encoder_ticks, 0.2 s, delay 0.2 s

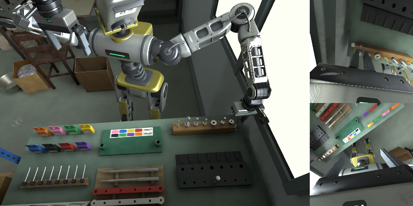R joints 137 20 -77 88 -41 115 -94, 274 -51 544, 0 0 -100, 0 -100 0, 110. L joints 50 130 -84 109 108 -59 -2, 136 584 167, 0 0 -100, 38 -93 0, 14. Torso joints 451. Base. Camera 634 390 881, -54 -24 -81, -33 94 -6
3610,2273,1176,3051,1576,3355,974,110,2618,3527,1096,3287,3271,1380,2021,14,451,0,0,2048

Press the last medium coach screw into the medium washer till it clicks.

3611,2273,1176,3051,1576,3355,974,110,2633,3598,1033,3343,3266,1417,1985,0,451,0,0,2048
